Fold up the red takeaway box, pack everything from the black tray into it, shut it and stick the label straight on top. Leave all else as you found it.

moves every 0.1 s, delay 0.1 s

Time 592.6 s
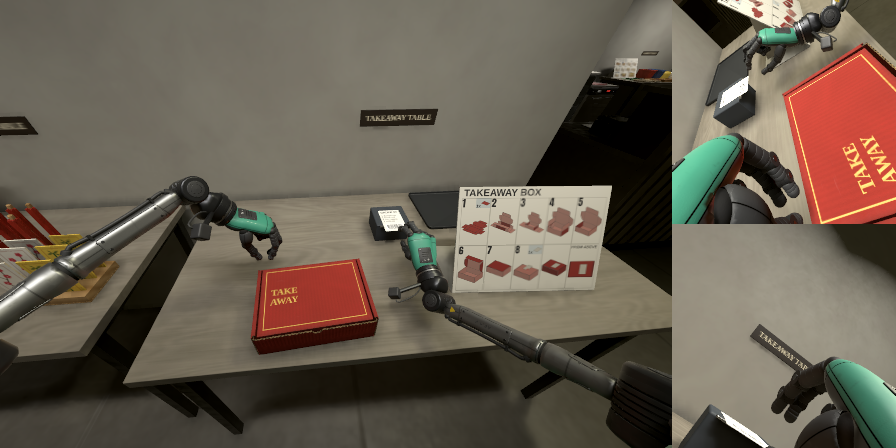C539 R553622386491542590496409542029t515525624i524569626m506569625r490540566l479539560e596586268 L456609355500600500406500466011t515467625i524440625m506440625r490460566l479461559e397566275 E495535

R499506510
R499507511t500501500
R499506510
R500505509i500499500m500499500
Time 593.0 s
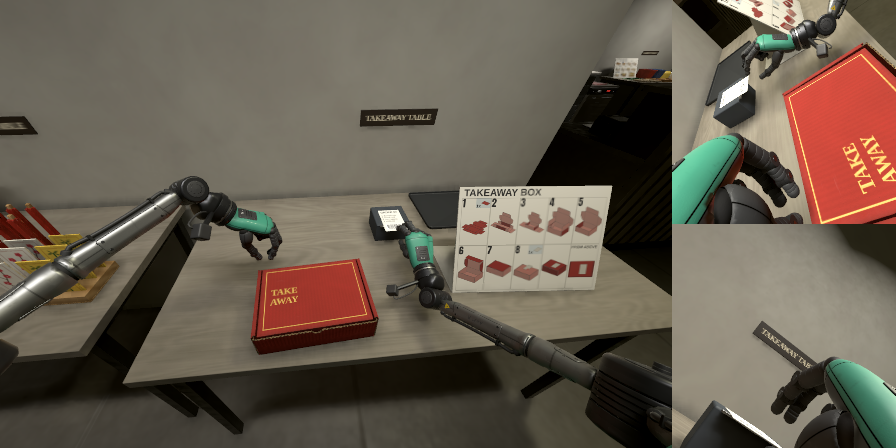C539 R553625390491542590496409542028t515525624i524568626m506568625r490540566l479539560e592587271 L456609355500600500406500466011t515467625i524440625m506440625r490460566l479461559e397566274 E495535

R500504509t500501500
R499503510t500499500
R498503510t500501500
R499502510t500499500i500499500
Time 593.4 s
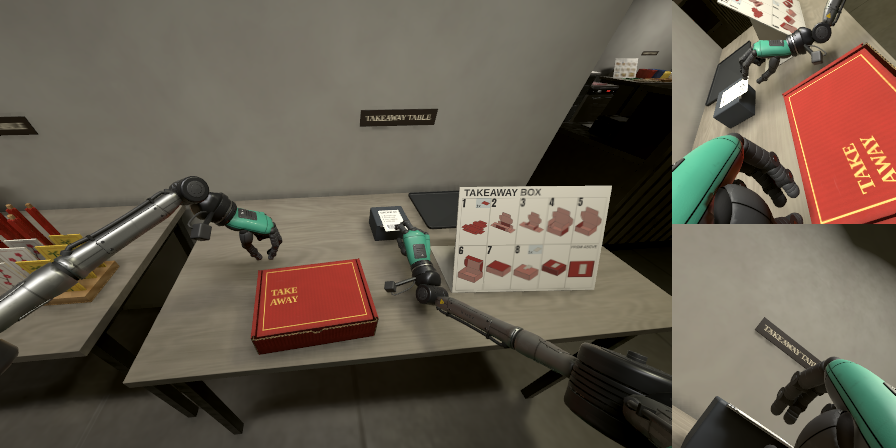C539 R552627394491542590496409542027t515526624i524567626m506567625r490540566l479539560e589587274 L456609355500600500406500466011t515467625i524440625m506440625r490460566l479461559e397566274 E495535

R499502510t500504499i500497499m500498499r500500499l500500499
R499500510t500501500i500499500m500499500r500501500l501500500
R499501510l500500501
R499501510r500500501l500500501
